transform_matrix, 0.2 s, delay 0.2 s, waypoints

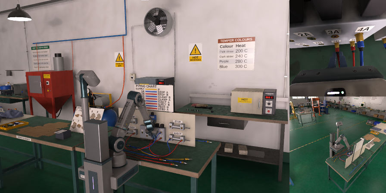R 616 -31 876, 49 0 -87, 0 -100 0, 9. Base. Camera -1316 -1062 1625, 85 50 -16, 50 -87 -3
matrix: 0.873 0.001 0.488 0.616 0.002 -1.000 -0.002 -0.031 0.488 0.003 -0.873 0.876; gripper: 0.009
base: 0.000 0.000 0.000

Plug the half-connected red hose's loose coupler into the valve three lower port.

matrix: 0.867 -0.002 0.498 0.625 0.000 -1.000 -0.003 -0.032 0.498 0.003 -0.867 0.876
